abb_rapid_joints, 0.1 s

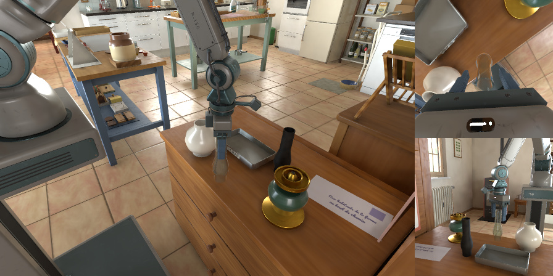R joints 14 47 -21 113 36 27 -21, 458 -236 133, 0 1 -100, -64 -76 0, 70. Torso joints 590. Camera 95 -625 533, 51 64 -57, 77 -63 -1
MoveAbsJ [14.1,47.4,-20.6,112.5,35.8,26.7,-21.1], vmax, fine, tool0;
g_MoveTo 69.9;
Set_torso [590.3];

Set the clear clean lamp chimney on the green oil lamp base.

MoveAbsJ [14.6,48.1,-20.0,112.4,36.1,26.0,-21.5], vmax, fine, tool0;
